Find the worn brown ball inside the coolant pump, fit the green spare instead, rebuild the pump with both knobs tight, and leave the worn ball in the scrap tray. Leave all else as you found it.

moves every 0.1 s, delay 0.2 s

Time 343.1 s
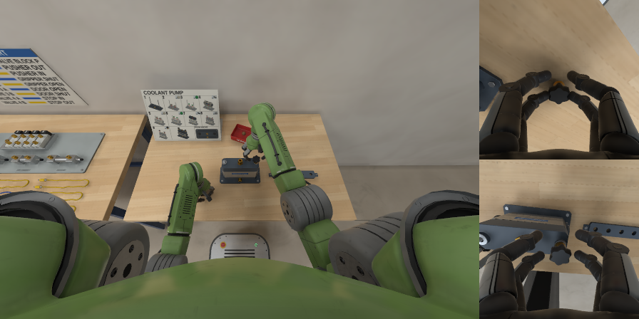C560 R516660348500600500598500521047t519469647i518532647m482532646r482468646e538603274 L452699313500600500424500435022t519519646i518481646m482478647r482522647e448634236 E500560

R495499493500450500500
R496500492500450500500
R497500491500450500500
R498499492500451500500
R501500492499451500500
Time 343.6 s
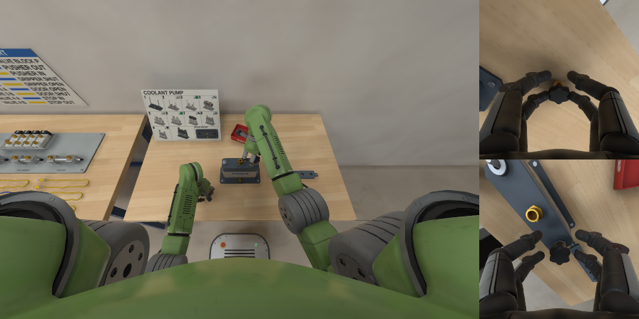C560 R513660346500600501544499590047t519469647i518532647m482532646r482468646e538606273 L452699313500600500424500435022t519519646i518481646m482478647r482522647e448634236 E500560

R502500492499450500500
R503500492500450500500
R504500492500450500500
R505499493500450500500
R506499494500450500500
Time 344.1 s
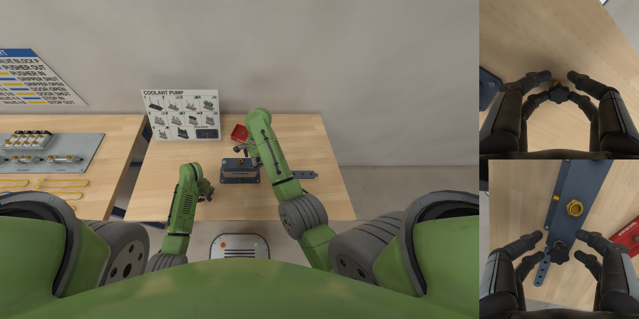C560 R513660342500600500455500589047t519469647i518532647m482532646r482468646e538610270 L452699313500600500424500435022t519519646i518481646m482478647r482522647e448634236 E500560

R507500495500450500500
R508501496500450500500
R508500498500451499500
R508498500500450499500
R508498501500450500500
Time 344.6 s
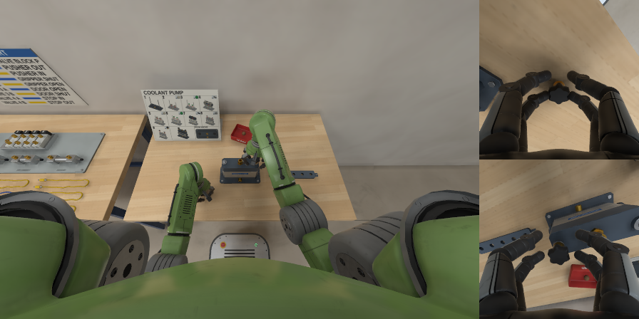C560 R516660339499600500402499518047t519469647i518532647m482532646r482468646e540615268 L452699313500600500424500435022t519519646i518481646m482478647r482522647e448634236 E500560

R507499502500450500500
R506500502500451499500e501502504
R505500504500450499500
R504499505500450500500e500500506
R503500506500450500500e500498506
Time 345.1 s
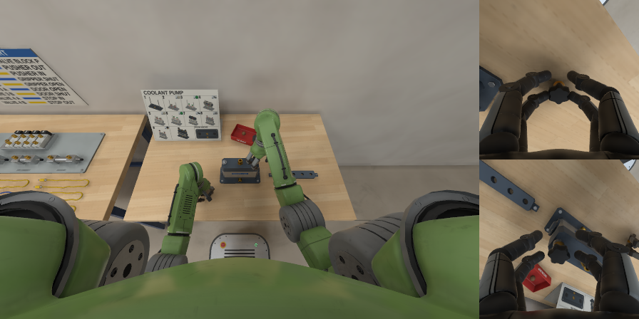C560 R520660340500600500426500433047t519469647i518532647m482532646r482468646e540618269 L452699313500600500424500435022t519519646i518481646m482478647r482522647e448634236 E500560

R502500506500451500500
R502500505500456500500e499501506
R500499505501462500500
R499499504501471500500
R499499502500480500500
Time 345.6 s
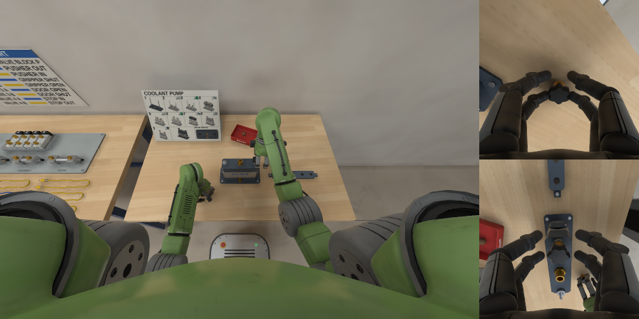C560 R521661344500600499507499400047t519469647i518532647m482532646r482468646e540619272 L452700313500600500424500435022t519519646i518481646m482478647r482522647e448634236 E500560

R500499500500490500500e500497501
Rt500503500i500497500m500498500r500502500 Le500504500
Rt500508500i500491500m500492500r500508500
R500500499500500500500t500512500i500488500m500488500r500512500
Rt500505500i500495500m500489500r500511500
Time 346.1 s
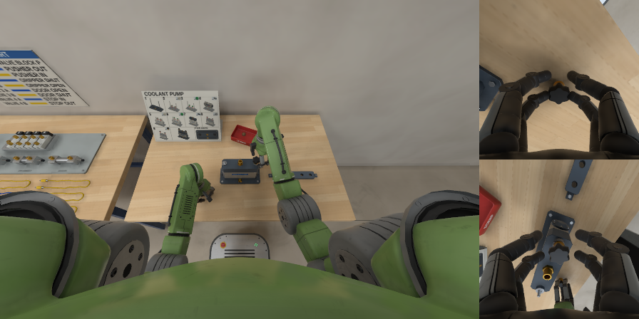C560 R521661345500600500538500407046t519469647i518531647m482532646r482468646e540620273 L452700313500600500424500435022t519519646i518481646m482478647r482522647e448634236 E500560

Rt500505500i500494500m500495500r500505500
Rt500503499i500495498m500495498r500505498
Rt500511496i500484494m500483494r500516494
Rt500517492i500475488m500472488r500528488
Rt500516493i500477489m500470487r500530487
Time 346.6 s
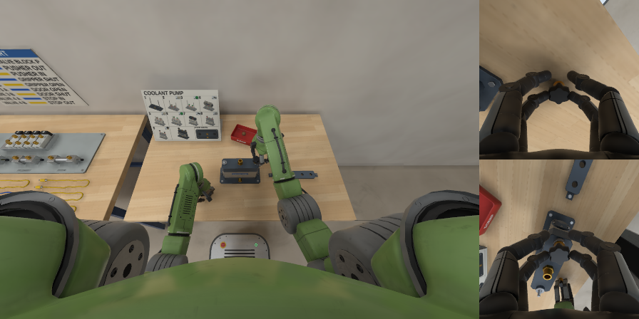C560 R521660345500600500538499407023t519480646i518520646m482524647r482476647e539619274 L452700313500600500424500435022t519519646i518481646m482478647r482522647e448634236 E500560

Rt500508497i500488495m500473489r500527489
Rt500489505i500516507m500496500r500504500
Ri500516507m500495501r500505501
hold
Rm500492499r500507499
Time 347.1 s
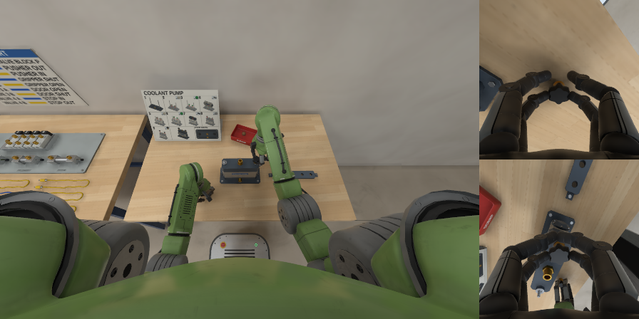C560 R521660345501600500538499407000t519490643i518505641m482523646r482477646e539620274 L452700313500600500424500435022t519519646i518481646m482478647r482522647e448634236 E500560

Rm500491499r500508499
R500500499500501500500m500491498r500509498
R500500499500504500500m500490498r500510498
R501500498500509500500m500489497r500511497
R501500497500515500500m500488497r500511497
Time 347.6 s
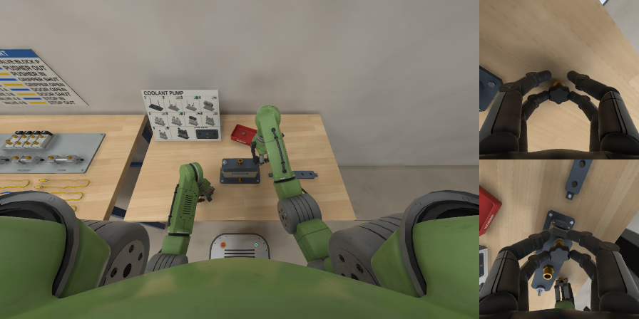C560 R521660345500600500537500407021t519481646i518519646m482524648r482477648e539619274 L452700313500600500424500435022t519519646i518481646m482478647r482522647e448634236 E500560

R500500496500521500500m500487496r500512496
R500500495500526500500m500486496r500513496
R500500494500530500500m500485495
R500500494500532500500r500514496
R499500494500533500500m500484494r500515495
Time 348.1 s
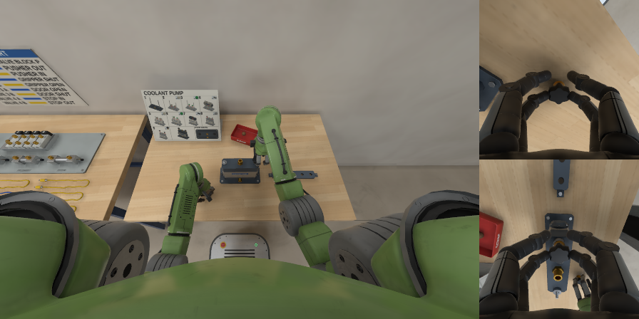C560 R521660344500600499501499400022t519481646i518519646m482524648r482477648e540618272 L452700313500600500424500435022t519519646i518481646m482478647r482522647e447634236 E500560

R498499494500533499500m500484494r500516495
R498500494500533500500m500483494
R498500495500532500500m500483494r500518494
R497500495500532500500m500482494
R497500495500533500500m500481493r500519493
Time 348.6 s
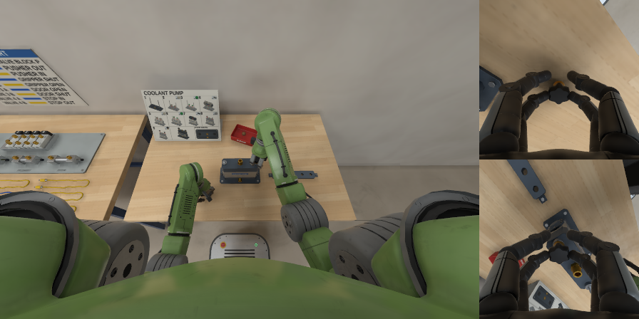C560 R521660341500600500444500417022t519481646i518519646m482523647r482476648e540615269 L452700313500600500424500435022t519519646i518481646m482478647r482522647e448634236 E500560

R497500496500533500500r500520493e500499498
R496500496500533500500m500480493
R496500497500532500500m500479493r500521493
R496500498500532500500r500522492
R495500499500533500500m500478492
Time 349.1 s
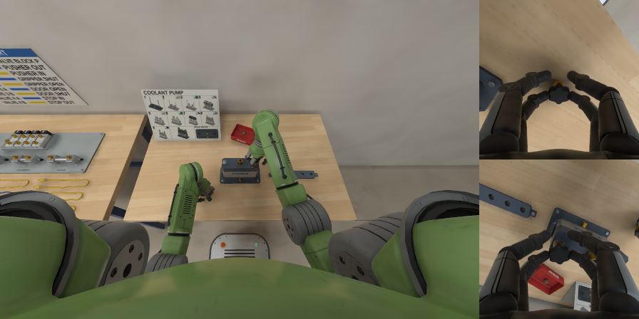C560 R519660339500600500407500464022t519481646i518519646m482523647r482477647e540612267 L452699313500600500424500435022t519519646i518481646m482478647r482522647e448634236 E500560

R495500499500533500500m500477492r500523492
R496500499500533501500r500524491
R496500500500533501500m500476491
R495501500500532500500m500475491r500525491
R495501501500532500500r500525490
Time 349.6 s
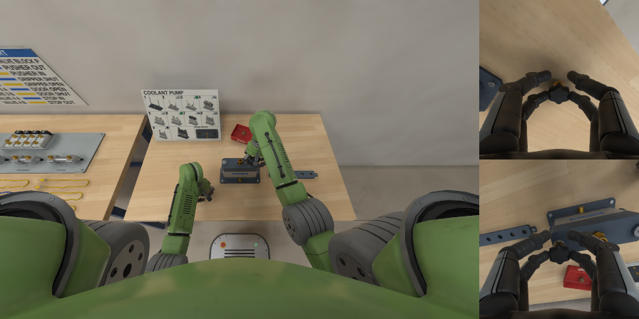C560 R516660339500600500403500524022t519481646i518519646m482523647r482477647e540608267 L452699313500600500424500435022t519519646i518481646m482478647r482522647e448634236 E500560

R495501502500533500500m500474490r500526490
R495500502500533500500r500527490
R496499502500533501500m500473489r500527489
R496499502500532501500m500472489r500528489
R497500503500532500500
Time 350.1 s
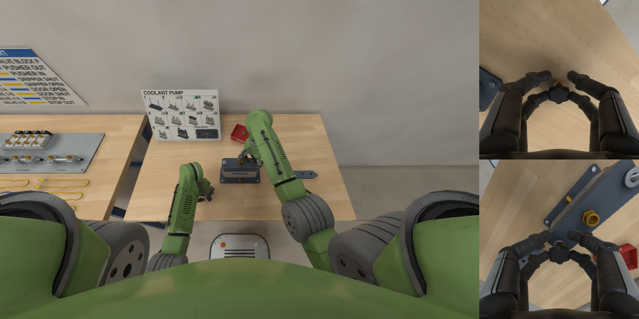C560 R513660341500600500434500575022t519481646i518519646m482523647r482477647e539605269 L452699313500600500424500435022t519519646i518481646m482478647r482522647e447634237 E500560

R497500503500533500500m500471489r500529488
R498500504501533500500r500530487
R499500504501533500500m500470488
R499500504500533501500m500470488r500531487
R499501504500532501500m500469487r500531487
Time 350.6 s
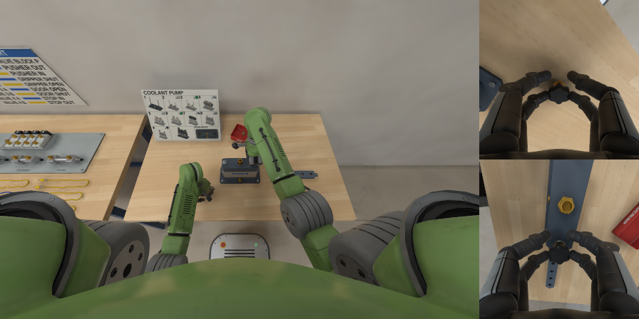C560 R512660343500600500488500599022t519481646i518519646m482523647r482477647e538603270 L452699313500600500424500435022t519519646i518481646m482478647r482522647e447634236 E500560

R500501504500532500500m500468487r500532486
R501501504500533500500
R501501504500533500500m500467486r500533486
R501501504501533500500
R502501504501533500500m500466485r500534485
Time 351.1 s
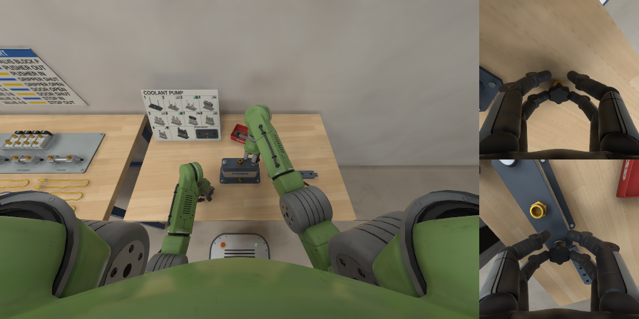C560 R513660346500600500547500588022t519481646i518519646m482523647r482477647e537602273 L452699313500600500424500435022t519519646i518481646m482478647r482522647e447634237 E500560

R502500504501532501500
R503500503500531501500m500465484r500535484
R503501502500528501500
R503501502500524500500m500464484r500536484
R502500501501518500500r500536483
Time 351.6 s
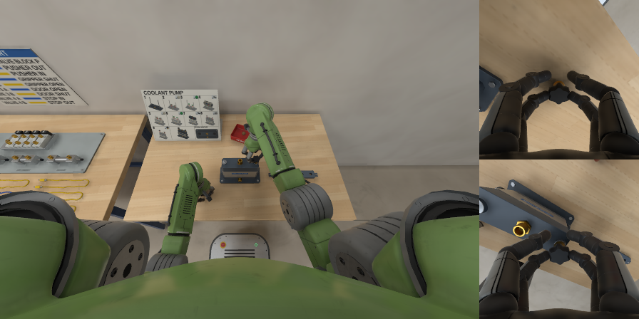C560 R515660348500600500588500547022t519481646i518519646m482523647r482478647e537601275 L452699313500600500424500435022t519519646i518481646m482478647r482522647e447634237 E500560

R501500501501512500500m500463483r500537483
R500500500501506500500
R500500500500502500500m500462482
Rr500537482
hold
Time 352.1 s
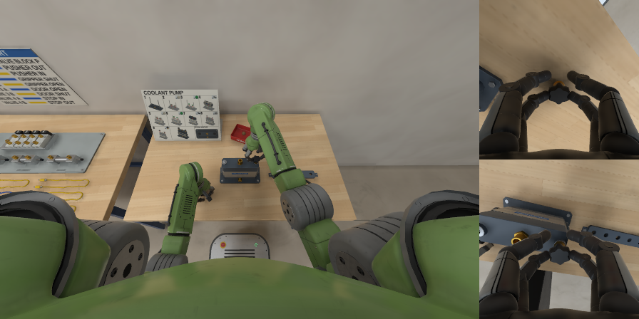C560 R516660348500600500597499525022t519481646i518519646m482523647r482478647e538601275 L452699313500600500424500435022t519519646i518481646m482478647r482522647e447634237 E500560

Rt500496500i500504500m500465483r500534483
Rt500491500i500509500m500470485r500528485
Rt500488500i500512500m500475486r500524487
Rm500477487r500522488
Rm500478489r500520490
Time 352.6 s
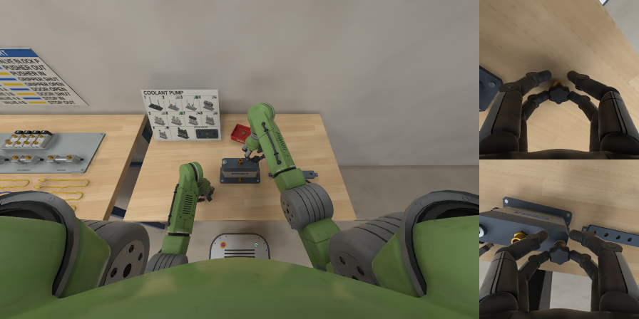C560 R516660348501600500597500524033t519475646i518524646m482523647r482478646e538601275 L452699313500600500424500435022t519519646i518481646m482478647r482522647e447634237 E500560

Rm500480490r500519491
Rm500481492r500517492
Rm500483493r500515494
Rm500484494r500514495
Rm500486495r500512496
R499497500501499500500m500487495r500511496
R499497500501493500500m500488496r500509497
R498497499500485500500m500490497r500507498
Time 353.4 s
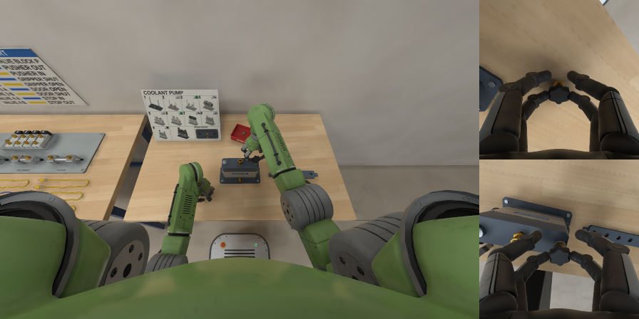C560 R516661348500600500597500524047t519468646i518532646m482524644r482477644e538601274 L452699313500600500424500435022t519519646i518481646m482478647r482522647e447634236 E500560

R496497498500475500500m500491498r500506499
R495498497500466500500m500493498r500504499
R494498495500458500500m500494499r500503499
R495498493500453500500m500496500r500502500
R495498492500450500500m500497500r500501500
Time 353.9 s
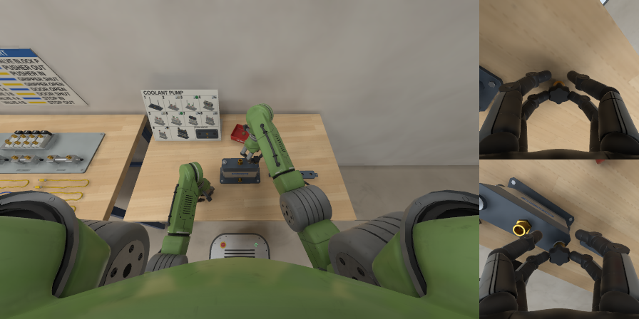C560 R514660347500600500579499562047t519468646i518532646m482524644r482476645e538602274 L452699313500600500424500435022t519519646i518481646m482478647r482522647e447634236 E500560

R496499492500450500500m500499500r500499500
R498501491499450500500m500500501r500498500
R500501491499450500500m500501500r500497501
R501500491500450500500m500502500r500496501
R503500492500450500500m500503500r500496501
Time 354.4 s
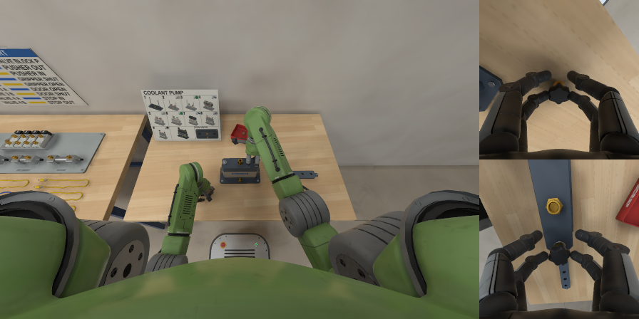C560 R512660344500600500499500600047t519468646i518532646m482526646r482474645e538606271 L452699313500600500424500435022t519519646i518481646m482478647r482522647e448634236 E500560

R504499493500450500500m500504500r500496500
R506500493499450500500m500504500r500497500
R507500494499450500500m500504500
R507500496500450500500
R507499497500451500500
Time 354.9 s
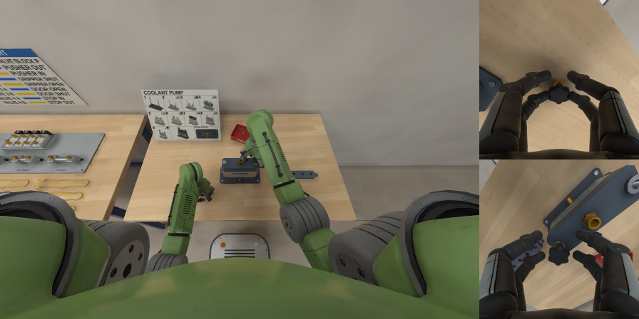C560 R514660340499600500419500559047t519468646i518532646m482530646r482469646e539610269 L452699313500600500424500435022t519519646i518481646m482478647r482522647e448634236 E500560

R508500498500451499500
R508499500500450500500
R508499501500450500500
R508499502500450500500
R507500503500450500500
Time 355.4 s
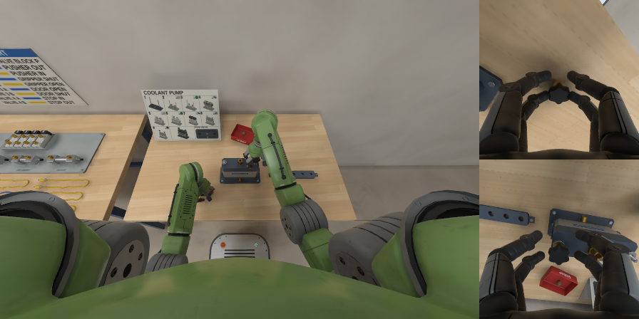C560 R518660339499600499404499471047t519468646i518532646m482532646r482468646e540615268 L452699313500600500424500435022t519519646i518481646m482478647r482522647e448634236 E500560

R505500505500450500500
R504500505500450500500
R504499505501451500500e500502505
R502499506501451500500
R500499506501450500500e499499506
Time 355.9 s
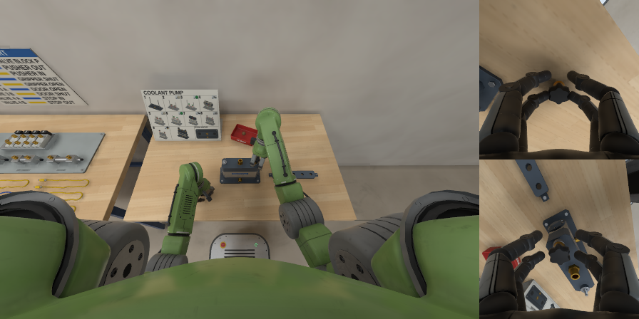C560 R521660342500600499466499406047t519468646i518532646m482532646r482468646e540619271 L452699313500600500424500435022t519519646i518481646m482478647r482522647e448634236 E500560

R499500506500451500500
R498499505500456500500
R498499504501461500500e498502505
R498499503501471500500
R499499502500480500500
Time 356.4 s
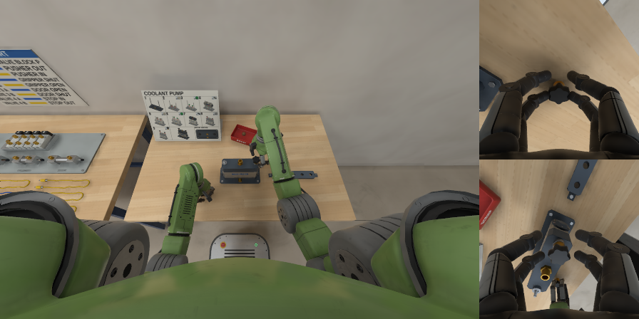C560 R521661346500600499549499413047t519468646i518532646m482532646r482468646e539620274 L452700313500600500424500435022t519519646i518481646m482478647r482522647e448635236 E500560

R499499500500490500500
Rt500502500i500498500m500498500r500502500
Rt500508500i500492500m500493500r500508500
Rt500512500i500488500m500489500r500511500
Rm500489500r500510500
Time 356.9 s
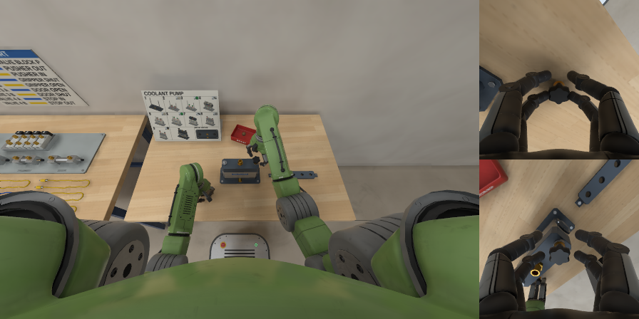C560 R520661347500600500570499428045t519470646i518531646m482531646r482469646e539621275 L452700313500600500424500435022t519519646i518481646m482478647r482522647e448635236 E500560

Rt500506498i500491498m500491498r500509498
Rt500512495i500480492m500479492r500522492
Rt500520490i500470484m500466484r500534483
Rt500519491i500473485m500464482r500537481
Rt500509496i500488494m500467485r500534484
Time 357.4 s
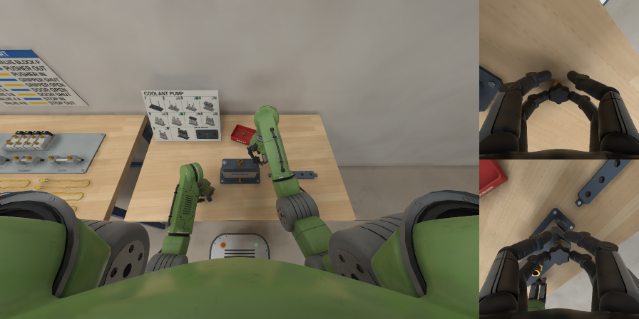C560 R520662347500600500569499428006t519487643i518510642m482523646r482477646e539621275 L452700313500600500424500435022t519519646i518481646m482478647r482522647e448635236 E500560

Rt500505498i500493498m500471488r500530487
Rt500503499i500496499m500474489r500527489
Rt500501499i500498499m500477491r500524490
Rt499500500i500501500m500479493r500521492
Rt500499500i500502501m500482493r500519493
Rt500499501i500502502m500482494r500518494
Ri500502501
R501499499500504500500t500501500i500500499m500481493r500520493
R501499499500509500500t500500499i500500499m500482494r500519494
R501499498500515500500t500499500i500501500m500483494r500517494
R502499497501520500500i500502501
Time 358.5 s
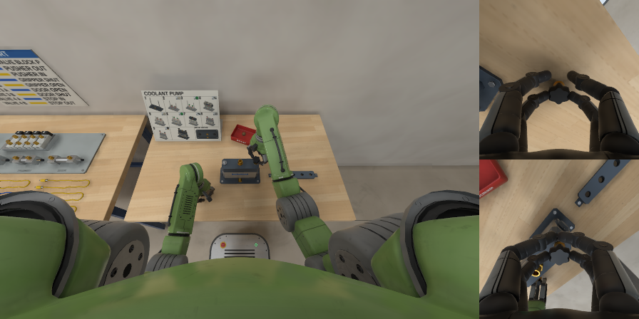C560 R520662347501600500568499426000t519490642i518506640m482523646r482477646e539621275 L452700313500600500424500435022t519519646i518481646m482478647r482522647e448635236 E500560

R502499496501526500500t500502499i500498499m500479492r500521492
R502499494500531500500t500503498i500495498m500477491r500523491
R501499494500533501500t500504499m500476491
R501499494500533500500t500502499m500477491
R500499494500534500500
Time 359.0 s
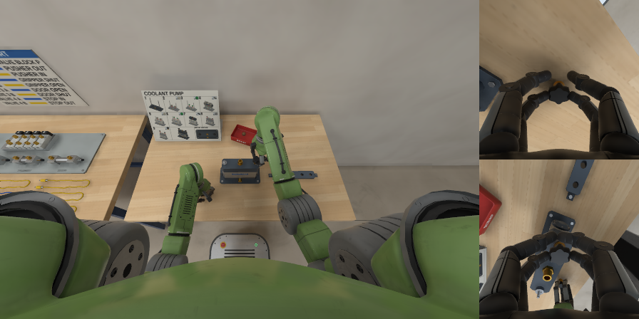C560 R521662345501600500533500405000t519490641i518505640m482523646r482477646e540619273 L452700313500600500424500435022t519519646i518481646m482478647r482522647e448635236 E500560

R499499494500534500500t500501500i500499500m500479492r500522492
R499500493500534500500t500500501i500499500m500479493r500520492
R499501494500533500500i500499500m500480493
R498500494500533500500t500499500i500501500m500481493r500519493
R497500494500534500500t500498500i500502501m500483494r500517494
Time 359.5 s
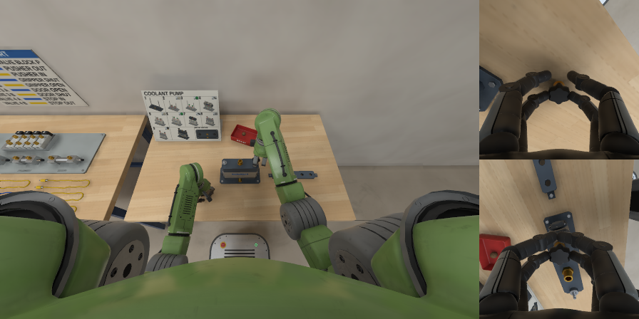C560 R521662342500600500471500404000t519490642i518504640m482523646r482477646e540616270 L452700313500600500424500435022t519519646i518481646m482478647r482522647e447635236 E500560

R496500495500534500500t500491504i500514506m500495501r500504501
R496500495500534500500i500514506r500505501
R495500496500533500500m500493501r500507500e500498498
R495501496500534500500m500492500e499502499
R495501497500534500500m500492499r500510499
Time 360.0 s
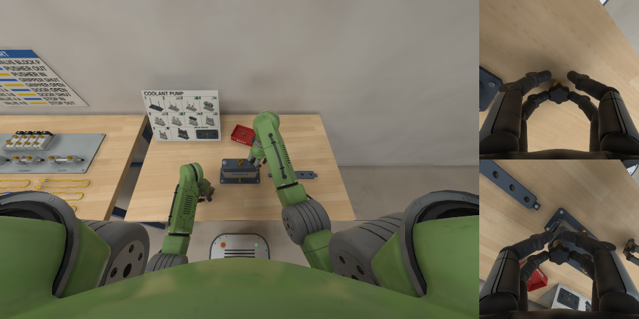C560 R519661340500600500421500439015t519483646i518515645m482524647r482476647e540612267 L452700313500600500424500435022t519519646i518481646m482478647r482522647e447635237 E500560

R496500498499534501500m500491498e499500501
R496500498499533501500r500512498
R495501498500533500500m500490497r500513497e498500501
R495501499500534500500m500489497e498503502 Le500496500
R495500500500534500500m500488497r500514496
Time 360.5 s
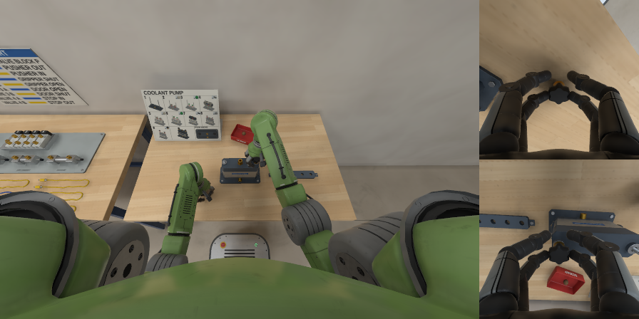C560 R517660339499600500400499498021t519481646i518519646m482523648r482476648e540611267 L452699313500600500424500435022t519519646i518481646m482478647r482522647e448634236 E500560

R495501501500534500500m500488496r500515495
R496501501500534500500m500487496r500516495e498499504
R496500502500534501500m500486495
R496500503500533501500m500485495r500516494
R496500503500533500500m500484495r500517494
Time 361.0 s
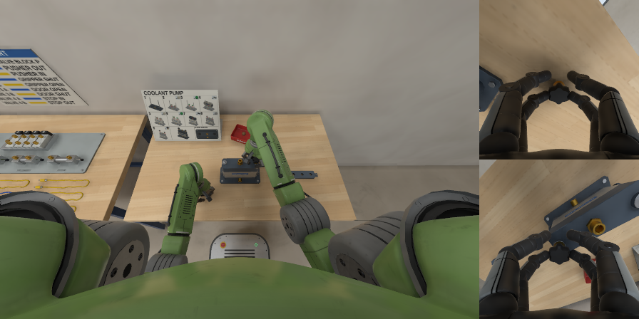C560 R514660340500600500418500557021t519481646i518519646m482523648r482477648e539611268 L452699313500600500424500435022t519519646i518481646m482478647r482522647e447634236 E500560

R497501504500534500500m500484495r500518494
R497501504500534501500m500483494
R497500504500534501500m500483494r500520493
R498500505500534500500m500482494
R498500505501533500500m500481494r500521493
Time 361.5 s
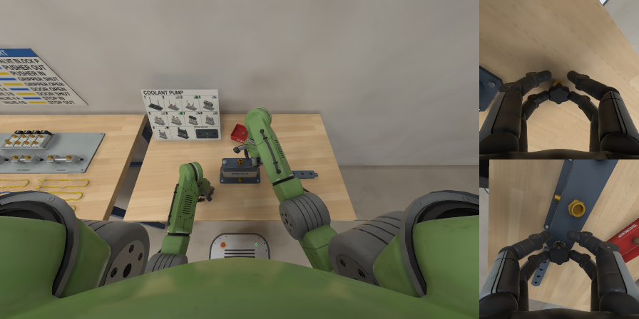C560 R512660342500600500467500594021t519481646i518519646m482523647r482477648e538607271 L452699313500600500424500435022t519519646i518481646m482478647r482522647e447634237 E500560

R499500504501533500500r500522492
R500500504501534501500m500480493
R501500504500534501500r500523492
R501500504500534500500m500479492
R502500504500533500500m500478492r500524491
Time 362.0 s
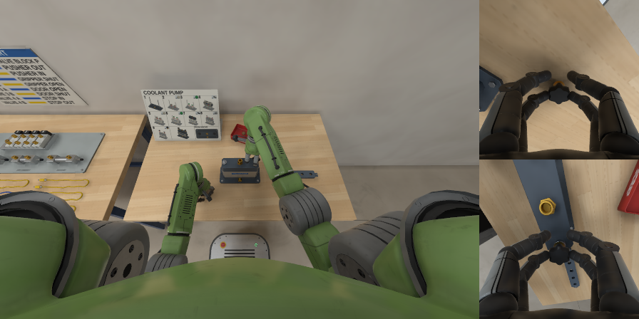C560 R512660345500600500528500596021t519481646i518519646m482523647r482477647e537603272 L452699313500600500424500435022t519519646i518481646m482478647r482522647e447634237 E500560

R502500504501533500500m500477492
R503501504501533500500r500525490
R504501503501532500500m500476491r500526490
R504500502500529501500m500475491
R503500501500524500500r500527490
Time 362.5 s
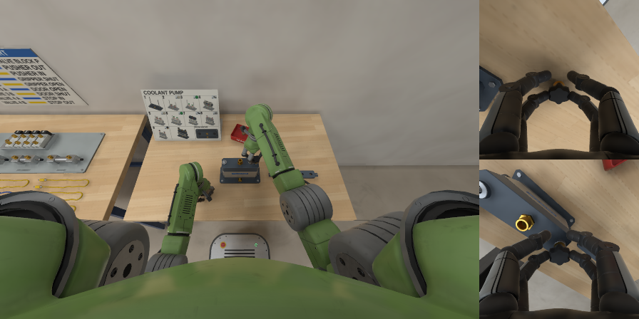C560 R514660348501600500579500562021t519481646i518519646m482523647r482477647e537601274 L452699313500600500424500435022t519519646i518481646m482478647r482522647e447634237 E500560

R502500500501518500500m500474490
R501500499501512500500m500473489r500528489
R501500499500506500500m500472489
R500500499500502500500m500471489r500528489
hold
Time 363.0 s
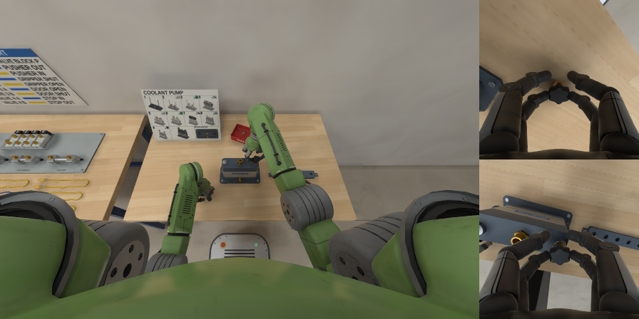C560 R515660348500600500597500526021t519481646i518519646m482524647r482478647e538601274 L452699313500600500424500435022t519519646i518481646m482478647r482522647e447634236 E500560

Rm500470488r500529488
Rt500496500i500504500m500473488r500526489
Rt500491500i500509500m500478490r500520491
Rt500488500i500512500m500483491r500515492
R500500499m500485492r500513493
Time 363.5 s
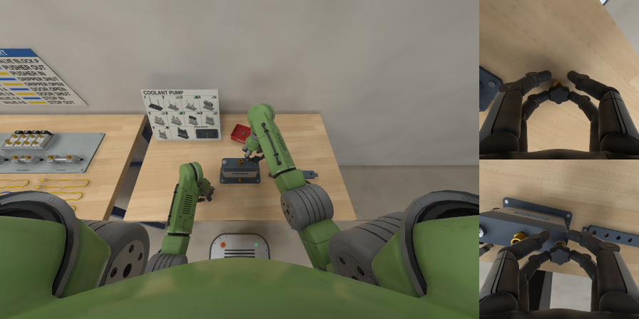C560 R516660348500600500597500524026t519479646i518521646m482524647r482478647e538601274 L452699313500600500424500435022t519519646i518481646m482478647r482522647e447634236 E500560

Rm500486493r500511494
Rm500487494r500509495
Ri500501500m500489495r500508496
Rm500490496r500506497
Rm500492497r500505498
Rm500493498r500503499
R499498499500499500500m500495499r500502500
R498498499500493500500m500496499r500500501
